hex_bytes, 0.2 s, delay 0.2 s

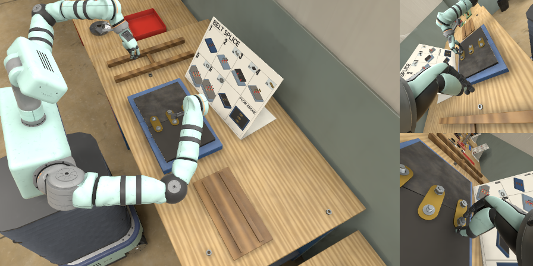R -34 980 745, 0 100 2, -9 -2 100, 16, tips 13 19 105, 13 58 105, 5 37 61. L -276 884 965, -1 100 0, -78 -1 63, 0, tips 11 -49 99, 17 -33 102, 4 -37 102. Base. Camera 1887, 0 83 55, 100 0 0

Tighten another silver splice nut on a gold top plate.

8127F77ED80480A6AACF9800800800800800800800800800800800800800800800FFF800800800800800800800800800800800800
